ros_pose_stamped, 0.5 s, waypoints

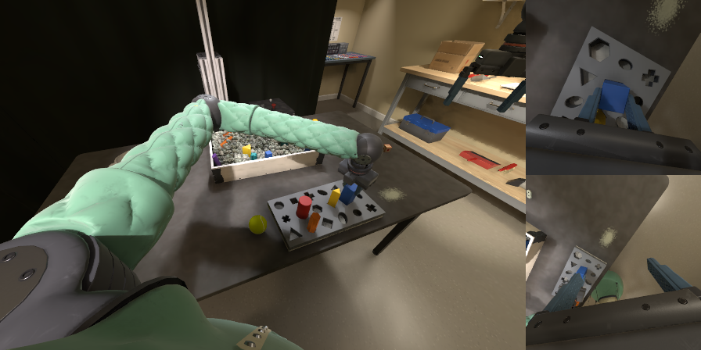R 834 -305 399, 0 0 -100, 0 -100 0, 110. L 687 -84 105, 25 -12 -96, -52 -86 -3, 40. Base. Head 24 42. Camera 140 32 588, 67 31 -68, 41 -91 -1
right_pose: {position: {x: 0.8341, y: -0.3045, z: 0.3992}, orientation: {x: -1.000, y: 0.000, z: 0.001, w: 0.000}}
right_gripper: {position: 0.1100}
left_pose: {position: {x: 0.6868, y: -0.0845, z: 0.1046}, orientation: {x: 0.954, y: -0.267, z: 0.137, w: 0.024}}
left_gripper: {position: 0.0399}
base: {forward: 0.0000, left: 0.0000, turn_left: 0.000}
head: {pan: 0.423, tilt: 0.736}

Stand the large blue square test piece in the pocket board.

right_pose: {position: {x: 0.8346, y: -0.3047, z: 0.3987}, orientation: {x: -1.000, y: 0.000, z: 0.001, w: 0.000}}
left_pose: {position: {x: 0.6873, y: -0.0844, z: 0.1022}, orientation: {x: 0.954, y: -0.266, z: 0.137, w: 0.026}}
left_gripper: {position: 0.0549}
base: {forward: 0.0001, left: 0.0000, turn_left: 0.000}
